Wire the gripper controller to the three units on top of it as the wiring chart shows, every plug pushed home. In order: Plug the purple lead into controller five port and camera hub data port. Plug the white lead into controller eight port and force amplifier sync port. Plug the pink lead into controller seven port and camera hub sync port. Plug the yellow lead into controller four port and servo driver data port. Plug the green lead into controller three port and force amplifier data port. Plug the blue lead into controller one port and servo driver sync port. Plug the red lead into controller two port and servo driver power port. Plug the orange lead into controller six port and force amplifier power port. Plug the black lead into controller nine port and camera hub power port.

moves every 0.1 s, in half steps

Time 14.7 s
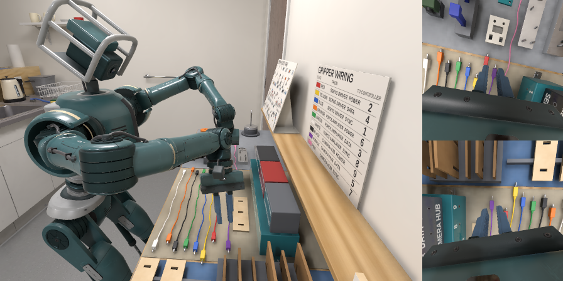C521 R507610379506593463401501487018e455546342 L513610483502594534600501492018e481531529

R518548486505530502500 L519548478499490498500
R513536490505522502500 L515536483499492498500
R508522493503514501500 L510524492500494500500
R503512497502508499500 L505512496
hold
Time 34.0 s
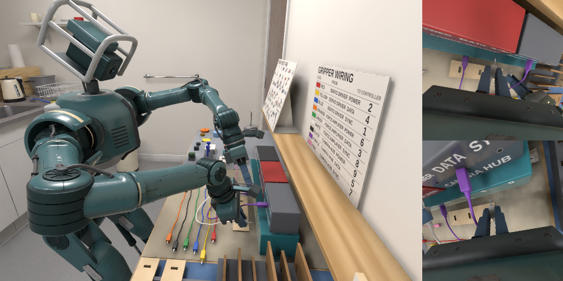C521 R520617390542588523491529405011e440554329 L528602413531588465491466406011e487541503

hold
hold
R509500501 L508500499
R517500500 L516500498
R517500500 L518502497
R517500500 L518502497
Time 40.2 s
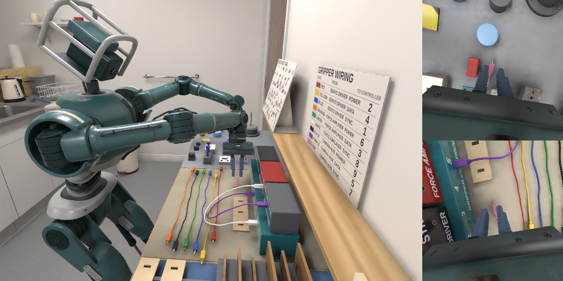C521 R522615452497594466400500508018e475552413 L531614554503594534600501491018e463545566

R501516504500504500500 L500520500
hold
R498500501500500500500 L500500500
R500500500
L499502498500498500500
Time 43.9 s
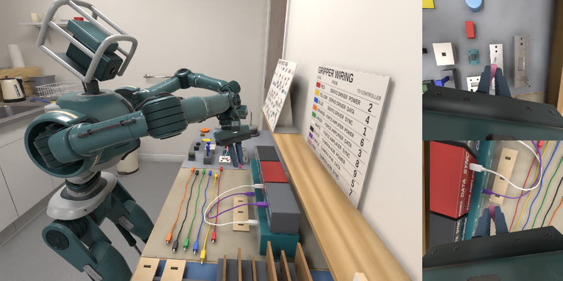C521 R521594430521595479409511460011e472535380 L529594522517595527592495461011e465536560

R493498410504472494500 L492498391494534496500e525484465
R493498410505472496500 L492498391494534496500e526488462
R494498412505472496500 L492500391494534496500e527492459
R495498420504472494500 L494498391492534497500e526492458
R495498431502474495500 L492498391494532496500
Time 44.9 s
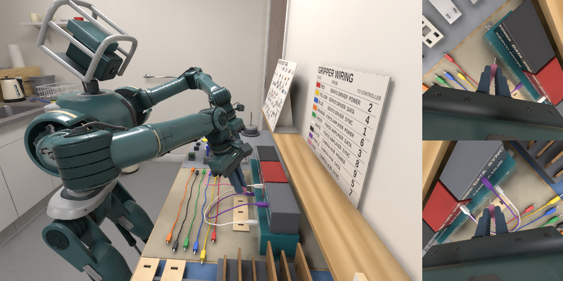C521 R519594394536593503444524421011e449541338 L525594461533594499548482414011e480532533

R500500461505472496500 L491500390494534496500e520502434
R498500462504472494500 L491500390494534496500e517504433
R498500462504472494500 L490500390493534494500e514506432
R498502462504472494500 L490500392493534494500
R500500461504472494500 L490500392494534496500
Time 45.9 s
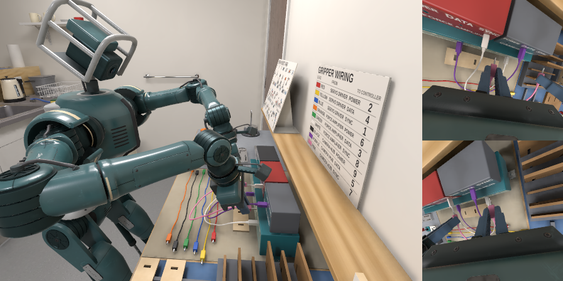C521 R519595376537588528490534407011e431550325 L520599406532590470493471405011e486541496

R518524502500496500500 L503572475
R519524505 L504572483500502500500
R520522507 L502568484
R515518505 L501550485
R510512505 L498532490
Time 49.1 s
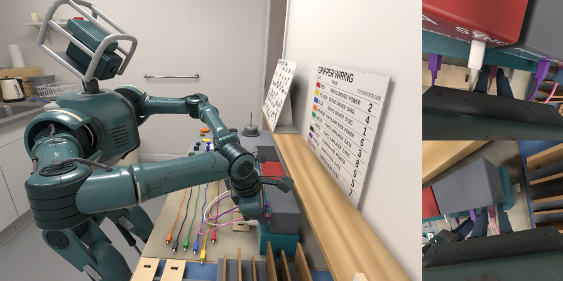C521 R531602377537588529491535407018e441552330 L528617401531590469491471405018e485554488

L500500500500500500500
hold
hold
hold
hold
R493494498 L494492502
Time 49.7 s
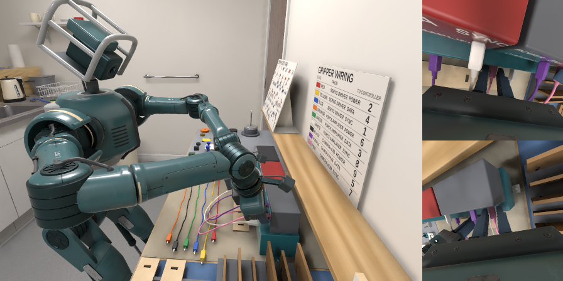C521 R531602376537588529491535407018e441552330 L528618401531590469491471405018e485554488

R488486496 L490482506500498500500
R484478493498506501500 L481468512500494500500
R481476490497514503500 L477456518503486501500
R483478489495522504500 L475444523503478501500
R488484492496528506500 L473438525503472503500
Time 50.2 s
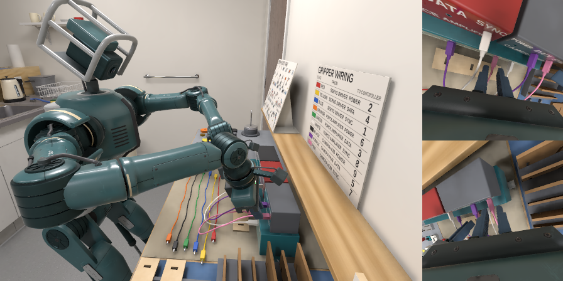C521 R527597374538589523481532407018e438549328 L522607405534590473501471404018e486546491

R490488491496532506500 L477440530503468503500
R488492492494534507500 L479446534503464503500e487446511
R480494493495536508500 L479460545503464503500
R474498495495536508500e496482501 L479476557503464503500
R468502495494534507500 L481490567503466503500
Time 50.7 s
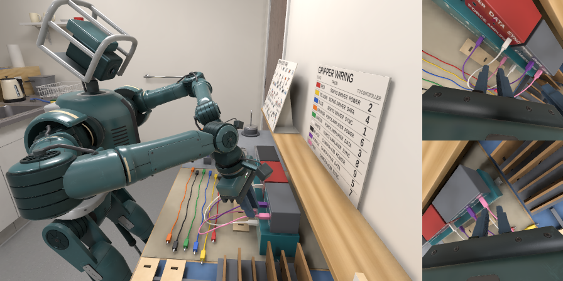C521 R522594372537593506450526418018e437545329 L516595416538592488533474409018e483533496

R462504496494534507500 L481500574503466503500
R459504494495536508500 L480504576503464503500
R460504496495536508500 L480504576503464503500
R460504496495534508500 L482504576504466505500
R460504496494534507500 L482504576504466505500
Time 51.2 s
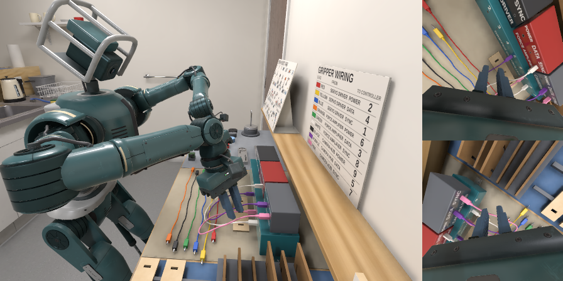C521 R511595371530595490424518438018e436543329 L511595437537593503562478424018e483529509

R459504494494536507500 L480504576503464503500
R459504494495536508500 L478504575503464503500
R458504497497536508500 L480504574503464503500
R459506499497534508500 L481506574503464503500
R464516497495534508500e507492506 L480516566503466503500e493494533
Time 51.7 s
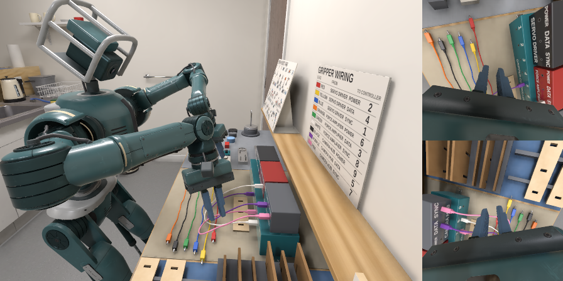C521 R501596370520595478407511464018e436542329 L506596456532593516582481447018e481527521

R469528497494536507500 L483528556503466503500
R475546497494536507500 L488546541503464503500
R481562496495534508500 L492560529504464505500
R489566498495532508500 L493564520503468503500
R489562500496530506500 L493560516503470503500
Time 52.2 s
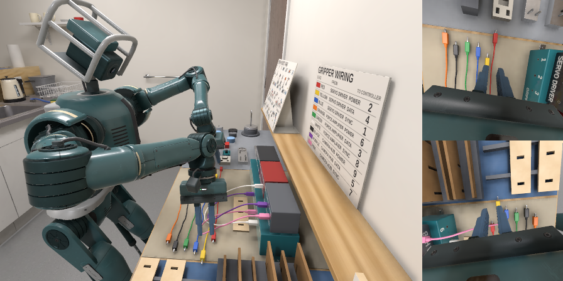C521 R494610369502595468400502499018e442545332 L502609469521593529597485479018e483532523

R491546499497524503500 L496546512503478501500
R493530498497516503500 L497530508500486500500
R496514501 L497516503500494500500
hold
R502500499
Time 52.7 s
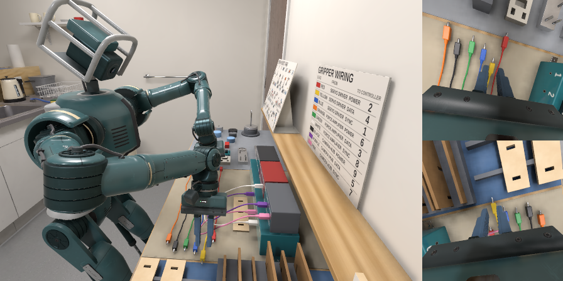C521 R492617369496594466401500511018e445548333 L501617471516593533599486491018e484536522

hold
hold
hold
R500508500 L502506499
R500516500 L504516500
R500524500 L504524500500502500500
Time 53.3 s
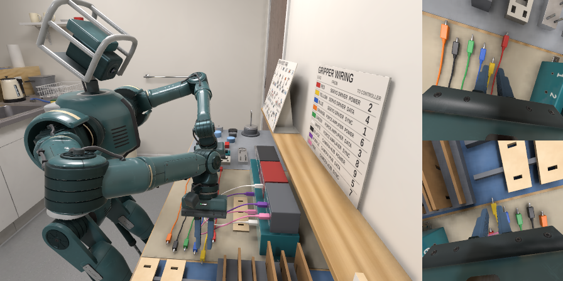C521 R492619369496594466401500511018e445548333 L501618471516593533599486491018e485537521

R500530500 L504530500
R500530500e506502504 L504528500500502500500
R500524500e503500501 L504524500
R500516500 L502516499
R500512500 L500512500
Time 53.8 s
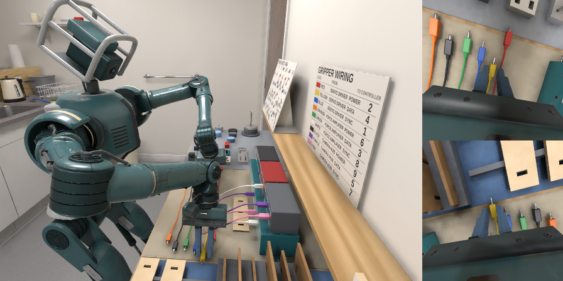C521 R492626369496594466401500511018e447550334 L502625471517593533598486489018e486541520

L500506500
hold
hold
R498502501500500500482 L500502500500500500482
hold
R500500500 L502500499
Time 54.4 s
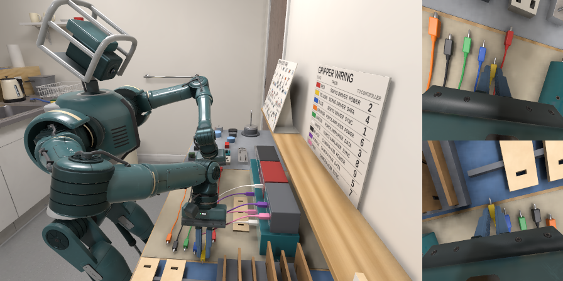C521 R492626369496594466401500511011e447550334 L502626471517593533598486489011e486541520

hold
hold
hold
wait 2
R496490501502498499500 L496490500500502500500
R488478502502494499500 L487476501500506500500e493478505
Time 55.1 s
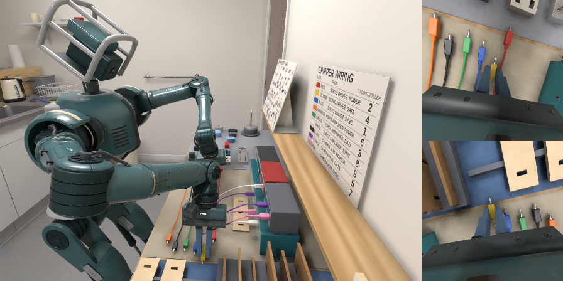C521 R492625369497594466401500511011e446550334 L502625471517593532598486489011e486541520

R472464506501488497500 L474462499497512499500
R462454513503480497500 L463456499497518499500
R466456522503472497500 L465458499497526499500
R478466532503468497500 L478466498497532497500
R501474542504466494500 L500474496497534497500
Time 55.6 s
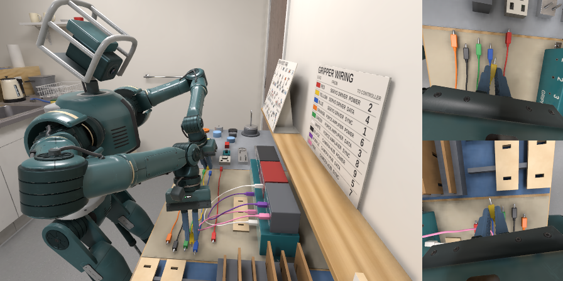C521 R484615374507595469401504489011e439547330 L494614470525593525594483469011e483533525

R524478551506464493500 L519478495497534497500
R536482555505464496500 L530480495497534497500
R540482553504464494500e531486524 L533482496496536495500
R540482553506464493500e526484522 L535482495496536495500
R538480554506464493500 L532482494496536495500
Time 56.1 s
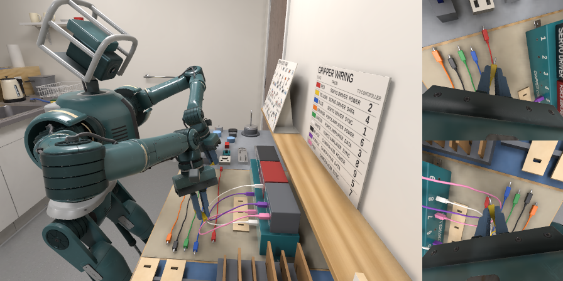C521 R493609388521595478411510456011e446543335 L502609469534593512578479440011e480531533

R538482554506464493500 L532482494497536497500
R539482556504464494500 L532480494497536497500
R538480554504464494500 L532480494494534496500
R536480555506464493500 L532482494494534496500
R536482555506464493500 L532482494497536497500
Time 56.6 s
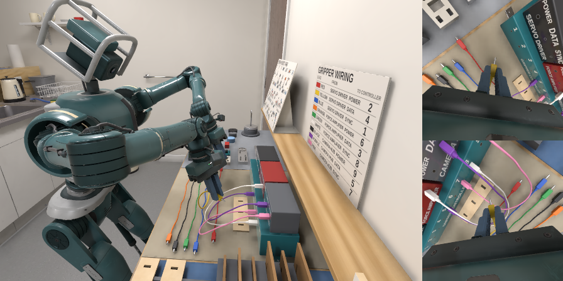C521 R503604402531595490429516431011e453541341 L510604468539592497555474421011e477532541

R538482554506464493500 L530482495497536497500e489502521
R539480556506464493500 L530482495496536495500
R537480556505464492500e521494526 L529480493496536495500
R534480555503466492500 L530480495496534495500
R534480555504466494500 L530482495495536498500
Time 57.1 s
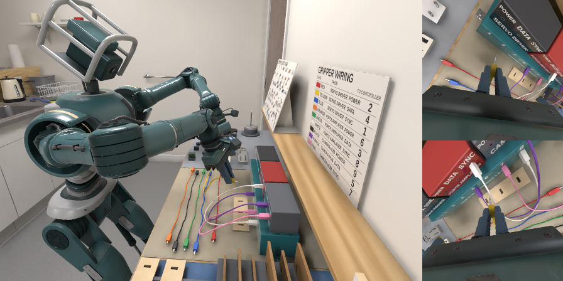C521 R513599418537593507458524413011e459540348 L518599466538590480524470408011e475534547

R536482555506464493500 L529482493495536498500
R536486553506466493500 L528484494497534497500
R530502544505472496500 L526490494499528496500
R524522534503478497500 L525500492499520496500
R518548523503488497500 L524512489497512499500
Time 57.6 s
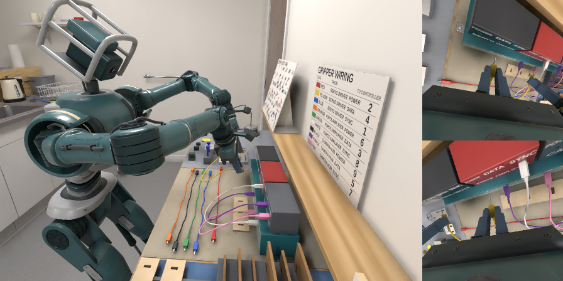C521 R522598432536590523488529405011e464544354 L527596464532588466494466406011e475538549

R510566515501496497500 L521518488500506500500
R508572514 L517522489500502500500
R504566516 L515522490
R503548514 L512518493
R502530510500500500500e505508509 L509512496
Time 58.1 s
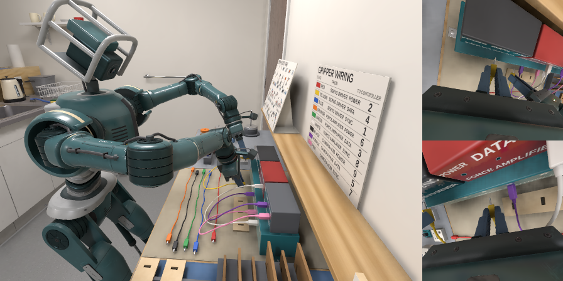C521 R524615437537590524490529405011e468553358 L532601461531588465491465407011e478541545

R500514506
hold
hold
R508500499 L508500499
R517502500 L516500498
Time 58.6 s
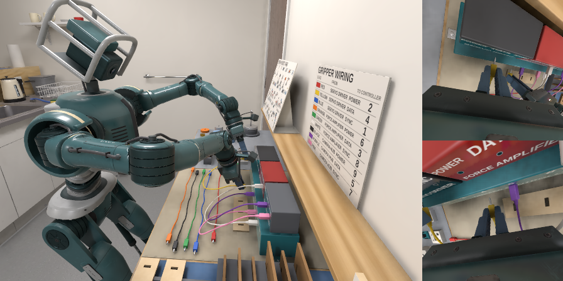C521 R525617437537590524491529405011e468553359 L533602461531588465491466407011e478542544

R519502499 L520500496
R517500500 L518500497
R521498498 L520500496
R526500496 L525498499
R531500497 L529498497e504494488
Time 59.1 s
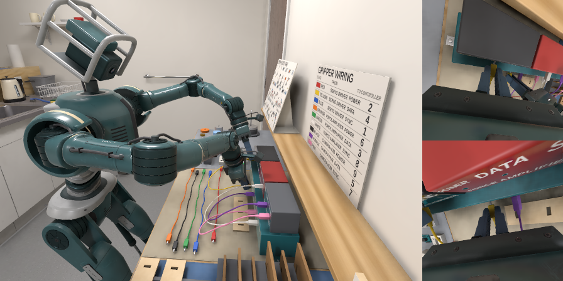C521 R530617437536590524491529405011e470554361 L537602460530589465491466406011e480543541

R529500497 L529500497e504494488
R526500496 L527500498e503500492
R521500498 Le501500497
hold
hold
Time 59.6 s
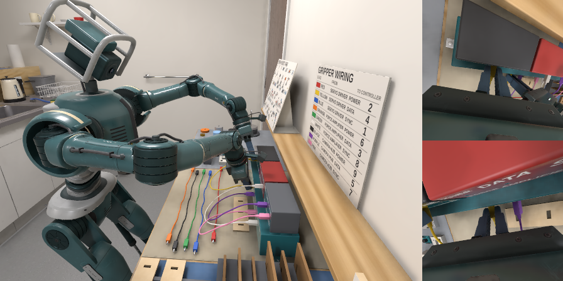C521 R531617437535591524491529405011e470554363 L539602460529589465491466406011e481542540

R508502499 L508500499
R497502499 L498502501
R496502500 L496502501
hold
hold
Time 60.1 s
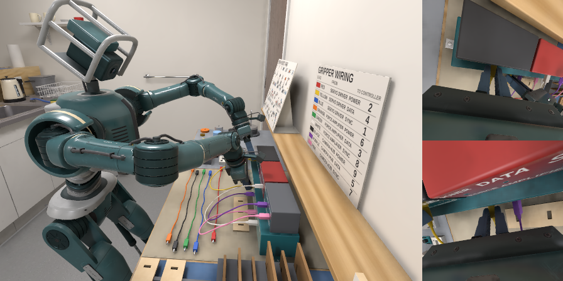C521 R531617437537590524491530405011e470554361 L539602460531588464491465407011e480542541

R499502498499500503510 L500500500500500500510
R501502497499500503507 L503500501500500500507
R504500499500500500500
hold
hold
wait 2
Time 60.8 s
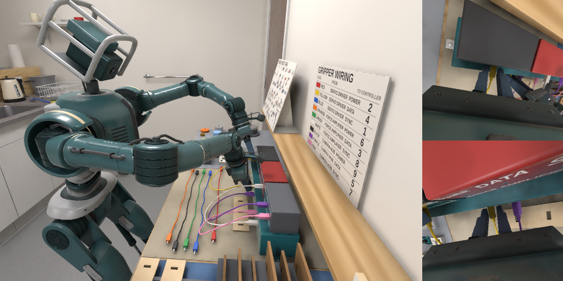C521 R531618437537590524491529405018e470554362 L539602460531588464491465407018e480542541

R493492498 L494494502
R485482495500502500500 L490486506502498499500
R479466491500506500500 L487478510503492501500
R473454487499512503500 L484476513503486503500
R472446483498522505500 L486478514503478503500
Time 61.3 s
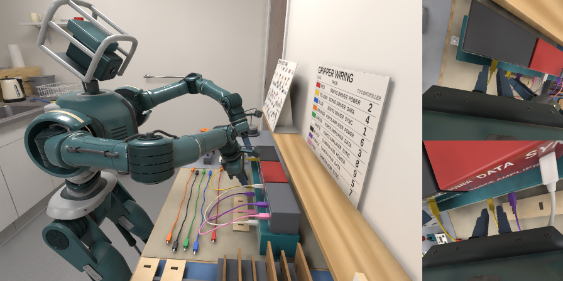C521 R527611435537590522486529405018e468550358 L536598462532589468497467406018e478539543

R471442481496530506500 L492484512506472504500
R470440477494534507500 L493488509508468505500
R470446473494534507500e489454500 L488492509508464505500
R467460466496534506500e484460491 L479496512506464504500
R462476457496534506500 L470498516506466504500
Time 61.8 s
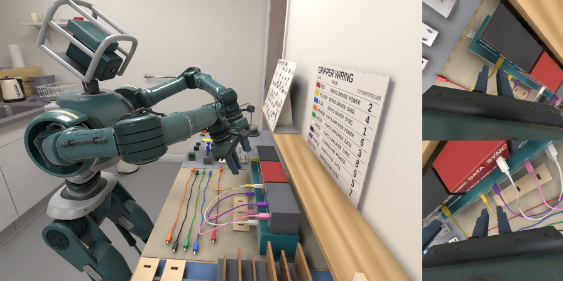C521 R519596428537593507456524413018e464539356 L532595465536592484527473408018e478532540

R458490448494534507500 L460500518508464505500
R456498442494536507500 L452502519508464505500
R453504441494536507500 L450506520508464505500
R453506441494534507500 L449504522507464506500
R455504438496534506500 L448504520507464506500e492476490
